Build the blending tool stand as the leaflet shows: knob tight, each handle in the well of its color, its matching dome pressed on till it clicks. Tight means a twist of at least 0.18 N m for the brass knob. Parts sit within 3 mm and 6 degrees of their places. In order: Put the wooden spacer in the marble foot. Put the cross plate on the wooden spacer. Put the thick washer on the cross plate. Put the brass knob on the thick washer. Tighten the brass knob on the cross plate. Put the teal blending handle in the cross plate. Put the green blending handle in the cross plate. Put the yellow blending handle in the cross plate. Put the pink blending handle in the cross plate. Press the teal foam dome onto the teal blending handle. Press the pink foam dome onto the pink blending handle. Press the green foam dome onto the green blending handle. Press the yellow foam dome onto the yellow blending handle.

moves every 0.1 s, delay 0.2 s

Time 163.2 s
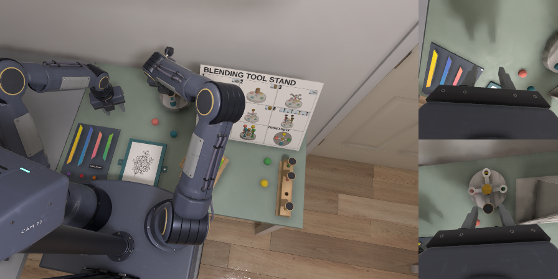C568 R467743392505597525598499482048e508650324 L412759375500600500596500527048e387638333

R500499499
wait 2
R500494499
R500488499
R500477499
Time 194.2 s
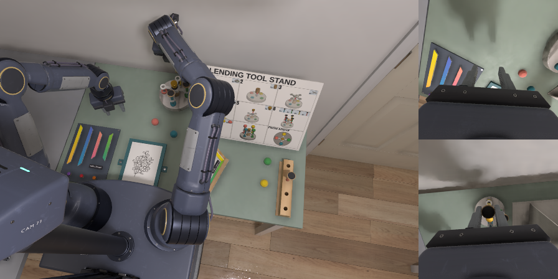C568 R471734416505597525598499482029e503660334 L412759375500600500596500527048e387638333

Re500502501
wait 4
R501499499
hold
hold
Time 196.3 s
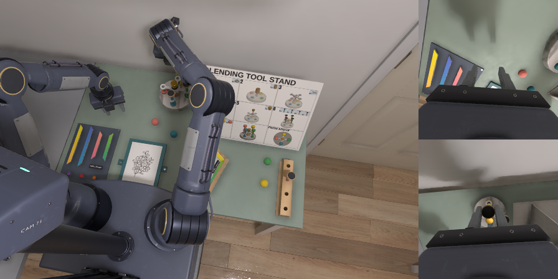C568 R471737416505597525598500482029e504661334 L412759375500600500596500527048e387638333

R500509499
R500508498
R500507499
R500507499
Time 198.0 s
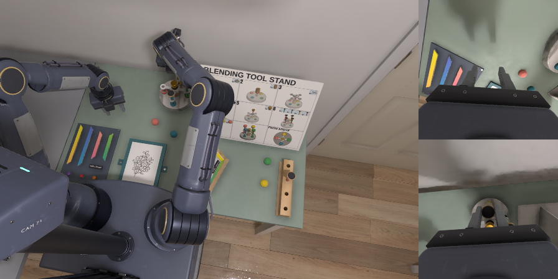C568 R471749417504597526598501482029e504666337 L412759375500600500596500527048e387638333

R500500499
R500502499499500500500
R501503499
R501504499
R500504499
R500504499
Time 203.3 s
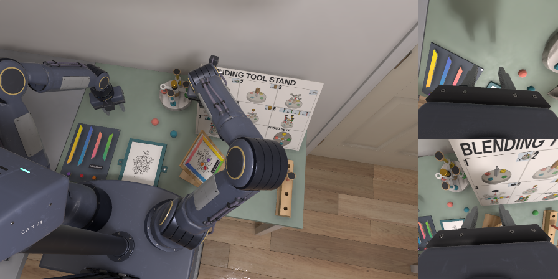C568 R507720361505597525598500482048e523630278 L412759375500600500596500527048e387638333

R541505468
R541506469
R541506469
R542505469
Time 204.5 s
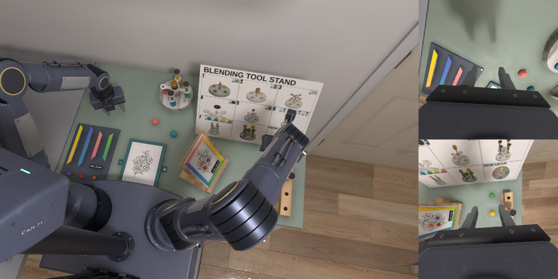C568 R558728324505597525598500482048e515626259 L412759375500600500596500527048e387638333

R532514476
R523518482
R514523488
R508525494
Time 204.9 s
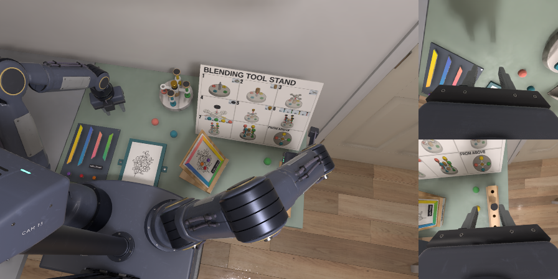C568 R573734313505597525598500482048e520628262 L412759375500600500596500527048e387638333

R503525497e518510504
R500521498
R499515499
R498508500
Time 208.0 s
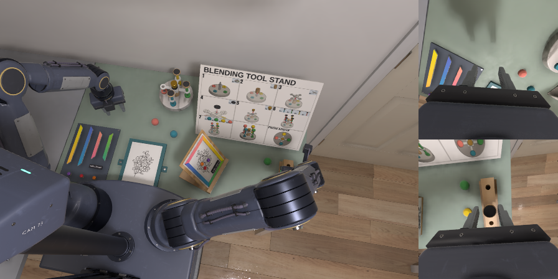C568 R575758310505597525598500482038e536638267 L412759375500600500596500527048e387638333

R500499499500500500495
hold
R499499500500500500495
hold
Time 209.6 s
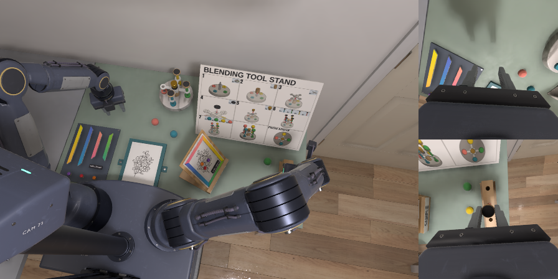C568 R576746310505597525598500482029e529633265 L412759375500600500596500527048e387638333

R491453504
R483456511
R472467520500498500500
R464479526500497500500
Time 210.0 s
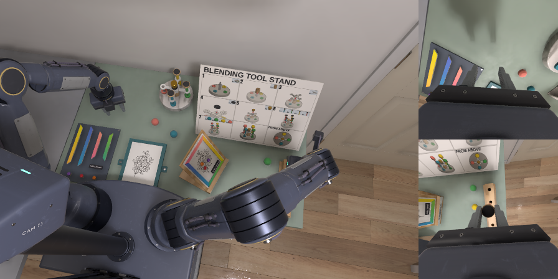C568 R572728312505597525598500482029e517627260 L412759375500600500596500527048e387638333

R457488529500497500500
R456493528500497500500
R456494528500497500500
R456494529500498501500
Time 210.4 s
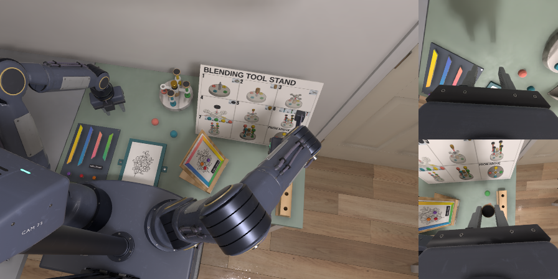C568 R556722324504597525599499486029e511625257 L412759375500600500596500527048e387638333

R456494529500498501500
R456494528500497500500
R456494529501497500500
R457494530501498501500
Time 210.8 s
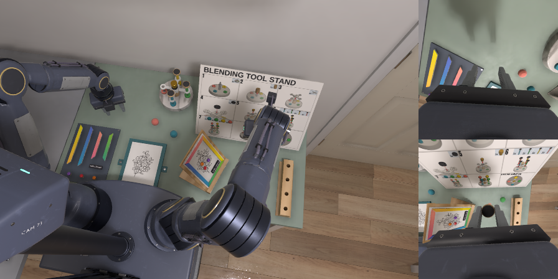C568 R540720336503597525599500489029e512625257 L412759375500600500596500527048e387638333

R457493531500498501500
R458493529500497500500
R456494528501497500500
R457496527501497500500
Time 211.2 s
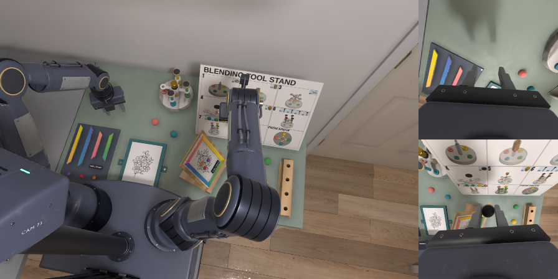C568 R520717351502597525600500493029e518627264 L412759375500600500596500527048e387638333

R456496527500497500500e514510533
R456497527500497500500
R458498527500497501500
R458498527501497501500
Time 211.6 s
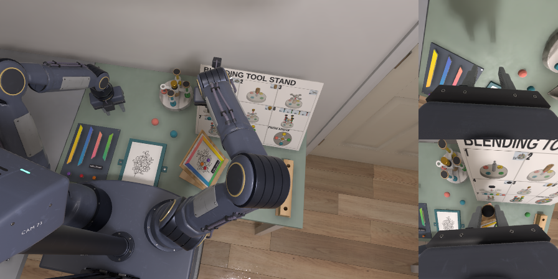C568 R504716361501597525600499497029e523630274 L412759375500600500596500527048e387638333

R457498528501496500500
R456499529500496500500
R459501530500496500500
R461501532501496500500
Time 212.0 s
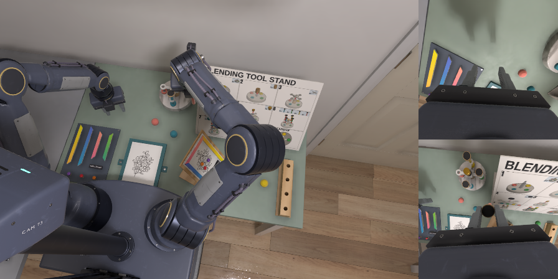C568 R486715374500597525600500502029e523634291 L412759375500600500596500527048e387638333

R463502534501497500500e483519543
R463503536501497500500
R465505539
R468507540501498500500
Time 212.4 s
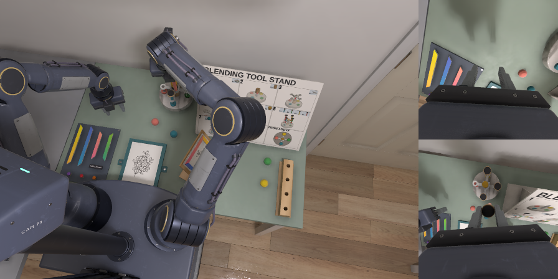C568 R468716390499597525600500507029e515643314 L412759375500600500596500527048e387638333

R476513532500498500500
R483519523
R490524514501499501500
R496525507
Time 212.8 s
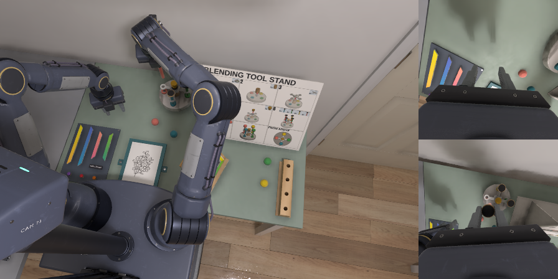C568 R458721404498597524600499509029e506651325 L412759375500600500596500527048e387638333

R500524502
R501521500
R501514498
R500509498
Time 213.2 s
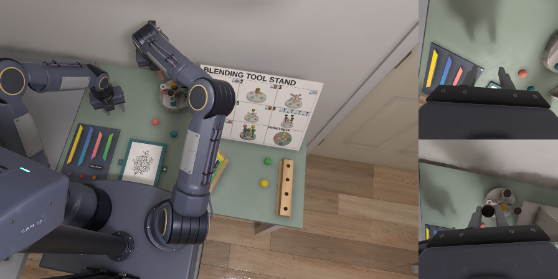C568 R456732407497597525599500510029e503657331 L412759375500600500596500527048e387638333

hold
hold
R500499499
hold
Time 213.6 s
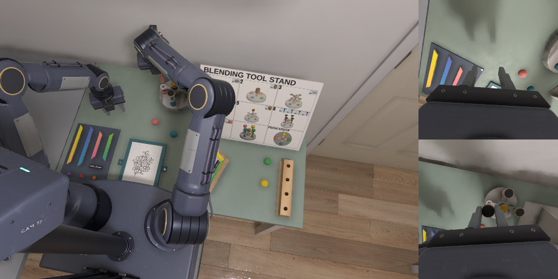C568 R456735407497597525599500510029e503657331 L412759375500600500596500527048e387638333

hold
hold
R501499499
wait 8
R501501498
R501503498
R501505499500500501500
R500507499500500502500
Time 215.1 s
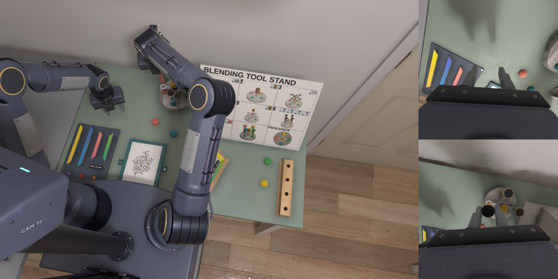C568 R456735407497597525599500510029e504657331 L412759375500600500596500527048e387638333

R500509498500500503500e507507503
R500510497e507507503
R500508497500500501500
R499506498
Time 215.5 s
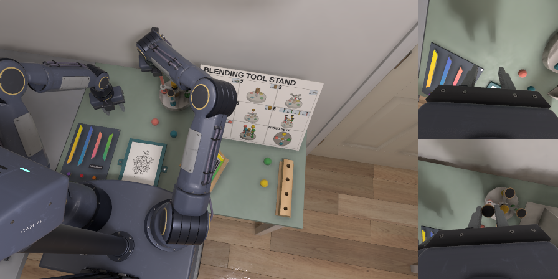C568 R456738407495597525599503510029e505659332 L412759375500600500596500527048e387638333

R500506499
R500506499
R500506499
R500507499
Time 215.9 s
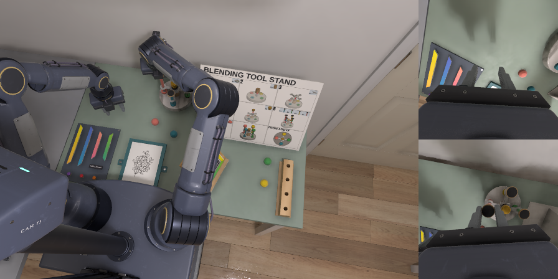C568 R456742406494597525599504510029e506661333 L412759375500600500596500527048e387638333

R501508499
R501508499
R501508499
R501508499
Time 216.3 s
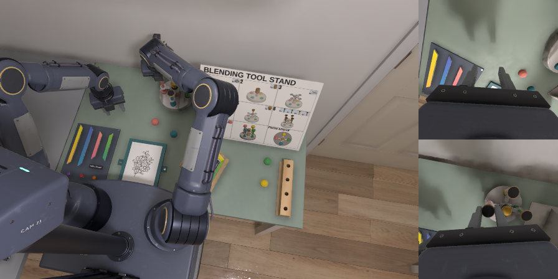C568 R456745406494597525599504510029e506662334 L412759375500600500596500527048e387638333

R501506499
hold
R500501499
hold
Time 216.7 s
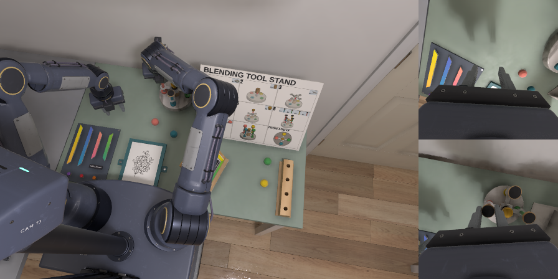C568 R456748406493597525599504510029e506663334 L412759375500600500596500527048e387638333

hold
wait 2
R501500500
R500501500
R500503499500500501500
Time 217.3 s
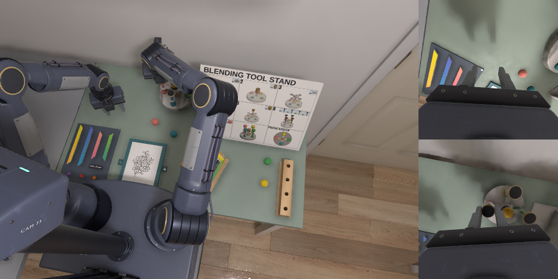C568 R456749406494597525599504510029e506663335 L412759375500600500596500527048e387638333

R499503499
R499504499
R499503499
R500503499
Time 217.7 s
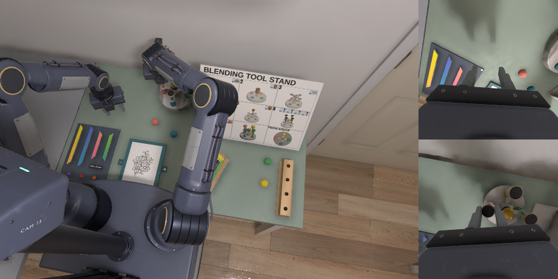C568 R456750406493597525599505510029e506664335 L412759375500600500596500527048e387638333

R500503499
R500504499
hold
R500502498
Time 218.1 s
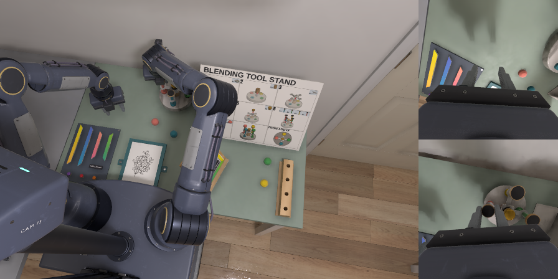C568 R456752406493597525599505510029e505665335 L412759375500600500596500527048e387638333

hold
R500502499
hold
hold
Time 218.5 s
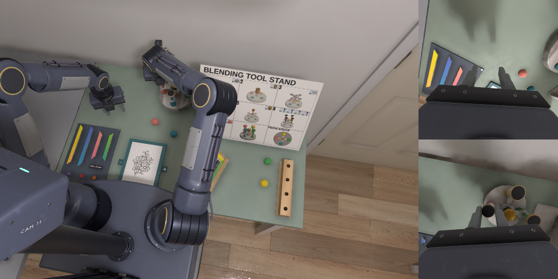C568 R456752406493596525599505510029e505665335 L412759375500600500596500527048e387638333

R500502498500500500514
R500502498500500500509
hold
hold
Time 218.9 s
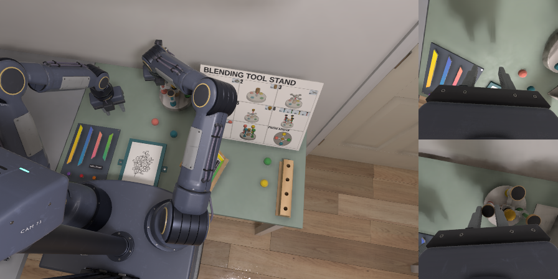C568 R456752407493596526599505510029e505665335 L412759375500600500596500527048e387638333

hold
hold
hold
R500497499
R500495499
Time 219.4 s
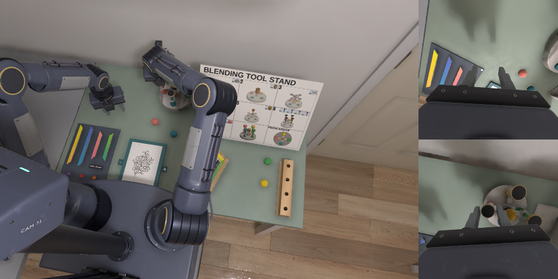C568 R456753406493597525599505510038e505665336 L412759375500600500596500527048e387638333

R500491500
R500488500
R500485499
R500484499
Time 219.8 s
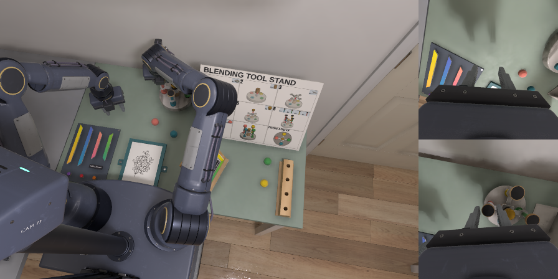C568 R456750407493597525599505510038e505664335 L412759375500600500596500527048e387638333

R500484499
R500486498
R500490498
R500494499
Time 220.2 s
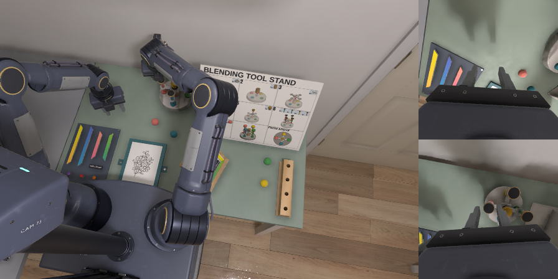C568 R456744406493596525599505510038e506661333 L412759375500600500596500527048e387638333

hold
hold
hold
R500495497
R500488496
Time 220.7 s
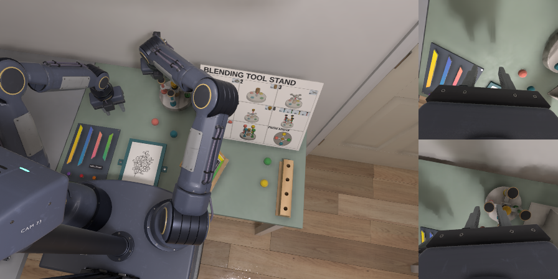C568 R456742406493597525599505510038e506660333 L412759375500600500596500527048e387638333

R500478494e504493494
R502470491e506489490
R508466484e509483484
R515465478500501499503e513478478
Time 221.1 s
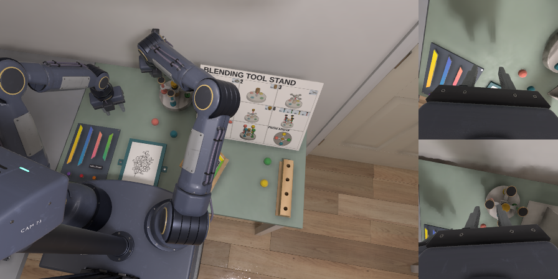C568 R456736405493596525599505510038e506658331 L412759375500600500596500527048e387638333

R524471471500502498500 L500499499
R532479467500503497504
R538485464500503497500
R539488464500503498500
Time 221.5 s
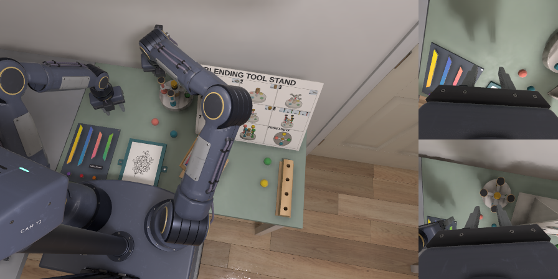C568 R464723395495597526600503508042e512649321 L412759375500600500596500527048e387638333

R540492464499503498500
R541494464498504499500
R542498466498504500500
R543500468498503500500e514491462
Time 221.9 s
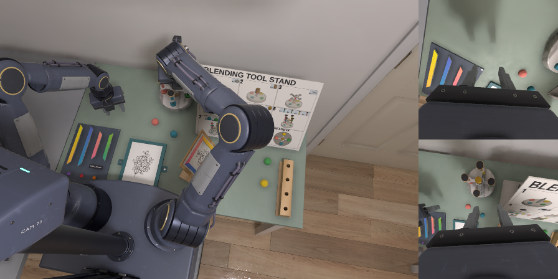C568 R482718378500597525600500503042e522637300 L412759375500600500596500527048e387638333

R545502469498503500500e511492463
R546502469498503500503e506491463
R544503470498503500500e501491466
R545505471498504499500e498493469
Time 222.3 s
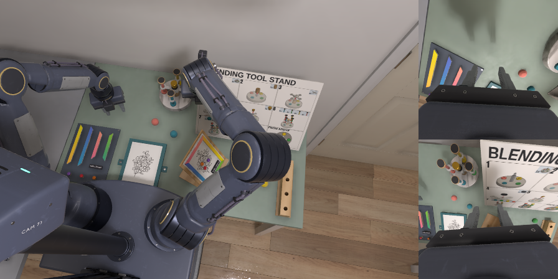C568 R499719366500597524600500499042e525634287 L412759375500600500596500527048e387638333

R545506473498504499500
R545506474499504500500
R545506474499504500500
R548506474499504500500
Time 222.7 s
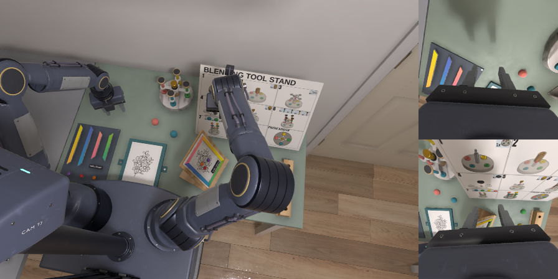C568 R520722353502598521600500493045e524630270 L412759375500600500596500527048e387638333

R548506474498503500500
R546506474498503500500
R545507474498504499500
R545509475499504499500
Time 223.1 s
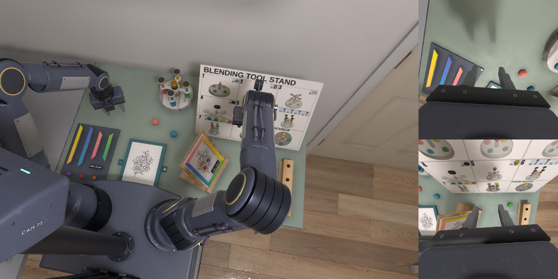C568 R539725342502598519599500488045e522629265 L412759375500600500596500527048e387638333

R539516478499503500500
R533524481499503500500
R524531487
R515537491
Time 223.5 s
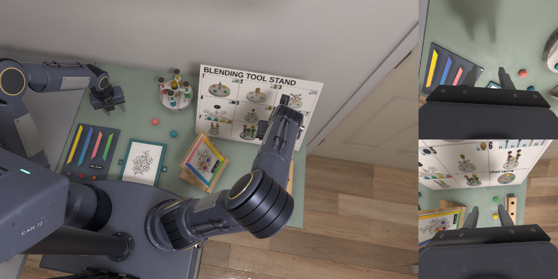C568 R556731333503598517599500483045e525630265 L412759375500600500596500527048e387638333

R506540495
R502540498
R500540499e525519514
R499538499
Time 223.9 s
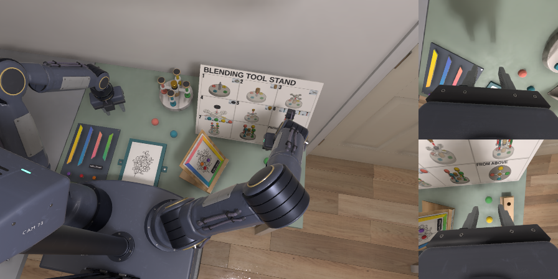C568 R561748331503599517598500483045e534636270 L412759375500600500596500527048e387638333

R499534499
R498530500
R498522499
R499513499
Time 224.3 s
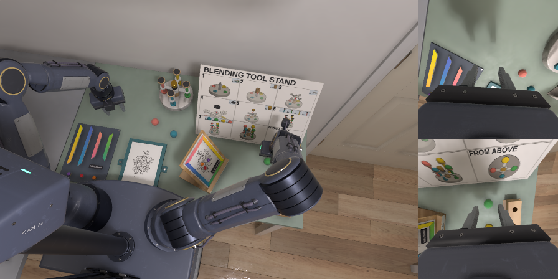C568 R561764331503598517598500483045e542644276 L412759375500600500596500527048e387638333

R499505499
hold
hold
hold
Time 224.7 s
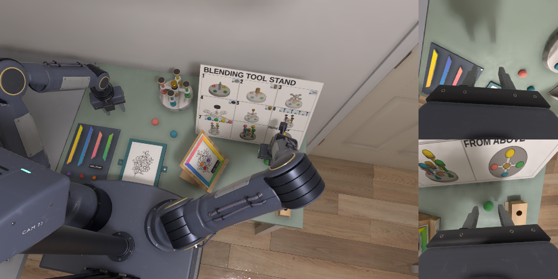C568 R561767331503598517598500482045e544646278 L412759375500600500596500527048e387638333

hold
hold
hold
R499499500
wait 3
L503500498500501500500
L508500497500503500500
L516500495500507500500
L523500493500510500500
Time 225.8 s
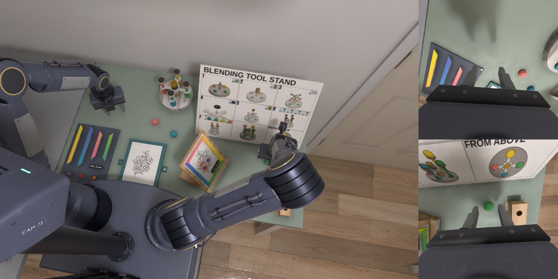C568 R561767331504598517598500482045e544646278 L413759374500600500596500526048e388638333

L530500491500513500500
L534500491500514500500
L536500491500515500500
L535500491500515499500
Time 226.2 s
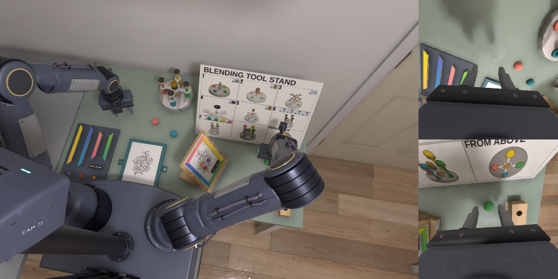C568 R561767331504598517598500482045e544646278 L424759372500600500599500511048e394639334

L536500489500515499500
L535500489500515500497
L536499488500515500500
L535499488500515500500
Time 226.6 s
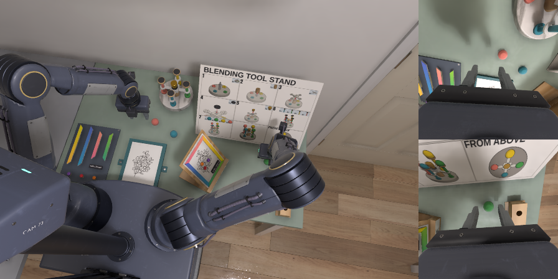C568 R561767331504598517598500482045e544646278 L439759367500600499599500489048e402641334

L535500488500515499500
L533502489500515499500
L530503490500516500500
L524504492500515500500
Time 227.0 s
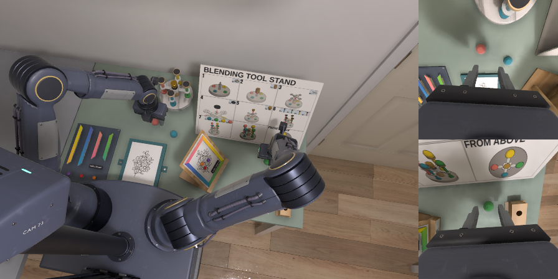C568 R561767331503598517598500482045e544646278 L453759363500600499595500470045e408642334

L519509494500509499500
L514514496500503499500
L509516497
L505516497
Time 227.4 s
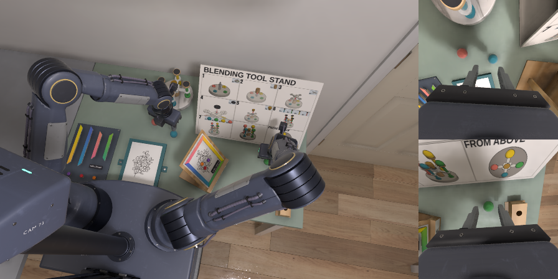C568 R561767331503598517598500482045e544645278 L464763360500600499588500452045e416648336

L501512498
L499507499501500500500
L498503499
hold
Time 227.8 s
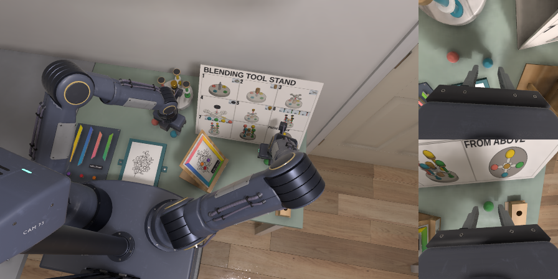C568 R561767331503598517598500482045e544645278 L467768359500600499587499451045e419650337

hold
hold
L499501500
L499504499
L498509499
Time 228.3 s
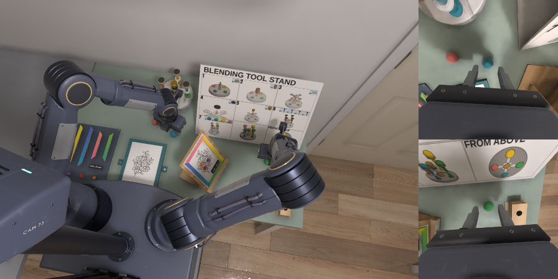C568 R561767331503598517598500482045e544645278 L467769359500600500587500451045e420651337

L498512499
L498515499
L499515500500500500496
L499512500
